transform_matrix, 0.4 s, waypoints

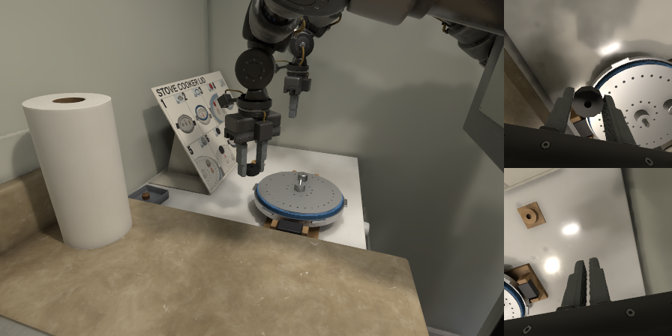R 579 -257 161, 0 0 -100, 0 -100 0, 6. L 567 123 126, 1 0 -100, -54 -84 0, 37. Base. Camera 360 645 391, 33 -84 -43, -92 -38 4
right matrix: 1.000 0.000 -0.001 0.579 0.000 -1.000 -0.001 -0.257 -0.001 0.001 -1.000 0.161; gripper: 0.006
left matrix: 0.845 -0.535 0.007 0.567 -0.535 -0.845 -0.001 0.123 0.006 -0.003 -1.000 0.126; gripper: 0.037
base: 0.000 0.000 0.000

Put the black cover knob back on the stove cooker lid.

right matrix: 1.000 0.000 0.000 0.579 0.000 -1.000 0.000 -0.257 0.000 0.000 -1.000 0.161; gripper: 0.008
left matrix: 0.844 -0.536 0.003 0.505 -0.536 -0.844 -0.003 0.075 0.004 0.001 -1.000 0.131; gripper: 0.027
